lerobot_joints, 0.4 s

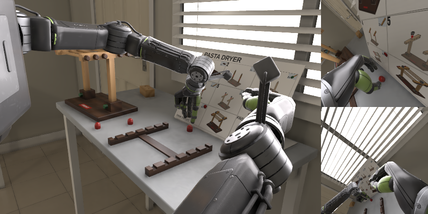R joints 49 37 -53 95 112 -18 38, 550 1 253, -11 99 -1, 99 11 -1, 0, tips 15 46 123, 23 51 126, 5 49 124, -10 43 56, -22 42 51. L joints 84 43 -102 72 62 -97 130, 539 411 54, -1 0 -100, 15 -99 0, 37, tips 14 -21 124, 23 -73 125, 7 -73 125, -10 -40 66, -21 -39 60. Torso joints 465. Base. Camera 324 -465 401, 11 94 -33, 99 -12 0
{"right_j1.pos": 48.9, "right_j2.pos": 36.9, "right_j3.pos": -53.3, "right_j4.pos": 95.3, "right_j5.pos": 112.1, "right_j6.pos": -17.9, "right_j7.pos": 37.8, "right_grip.pos": 0, "right_thumb_x.pos": 14.9, "right_thumb_y.pos": 46.1, "right_thumb_z.pos": 122.9, "right_index_x.pos": 23.2, "right_index_y.pos": 51.1, "right_index_z.pos": 125.7, "right_middle_x.pos": 4.7, "right_middle_y.pos": 48.5, "right_middle_z.pos": 124.1, "right_ring_x.pos": -10.2, "right_ring_y.pos": 43.5, "right_ring_z.pos": 55.9, "right_little_x.pos": -21.8, "right_little_y.pos": 42.0, "right_little_z.pos": 51.2, "left_j1.pos": 84.1, "left_j2.pos": 43.4, "left_j3.pos": -102.0, "left_j4.pos": 72.2, "left_j5.pos": 62.0, "left_j6.pos": -97.4, "left_j7.pos": 129.9, "left_grip.pos": 39, "left_thumb_x.pos": 14.4, "left_thumb_y.pos": -20.6, "left_thumb_z.pos": 124.1, "left_index_x.pos": 23.5, "left_index_y.pos": -72.7, "left_index_z.pos": 125.1, "left_middle_x.pos": 6.6, "left_middle_y.pos": -72.9, "left_middle_z.pos": 125.0, "left_ring_x.pos": -9.7, "left_ring_y.pos": -40.4, "left_ring_z.pos": 66.0, "left_little_x.pos": -21.3, "left_little_y.pos": -38.7, "left_little_z.pos": 59.7, "t1.pos": 465.2, "forward.pos": 0.0, "left.pos": 0.0, "turn_left.pos": 0.0}

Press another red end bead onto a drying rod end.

{"right_j1.pos": 48.9, "right_j2.pos": 36.9, "right_j3.pos": -53.3, "right_j4.pos": 95.2, "right_j5.pos": 112.2, "right_j6.pos": -17.9, "right_j7.pos": 37.8, "right_grip.pos": 0, "right_thumb_x.pos": 17.3, "right_thumb_y.pos": 61.0, "right_thumb_z.pos": 116.1, "right_index_x.pos": 21.3, "right_index_y.pos": 40.8, "right_index_z.pos": 121.3, "right_middle_x.pos": 5.2, "right_middle_y.pos": 41.5, "right_middle_z.pos": 120.1, "right_ring_x.pos": -10.3, "right_ring_y.pos": 43.1, "right_ring_z.pos": 55.7, "right_little_x.pos": -21.4, "right_little_y.pos": 42.0, "right_little_z.pos": 51.4, "left_j1.pos": 83.8, "left_j2.pos": 43.2, "left_j3.pos": -102.0, "left_j4.pos": 72.2, "left_j5.pos": 61.9, "left_j6.pos": -97.3, "left_j7.pos": 130.2, "left_grip.pos": 39, "left_thumb_x.pos": 14.6, "left_thumb_y.pos": -20.4, "left_thumb_z.pos": 124.1, "left_index_x.pos": 23.5, "left_index_y.pos": -72.8, "left_index_z.pos": 125.0, "left_middle_x.pos": 6.5, "left_middle_y.pos": -72.9, "left_middle_z.pos": 125.0, "left_ring_x.pos": -9.7, "left_ring_y.pos": -40.5, "left_ring_z.pos": 65.5, "left_little_x.pos": -20.7, "left_little_y.pos": -38.6, "left_little_z.pos": 59.8, "t1.pos": 465.2, "forward.pos": -0.1, "left.pos": 0.1, "turn_left.pos": 0.0}
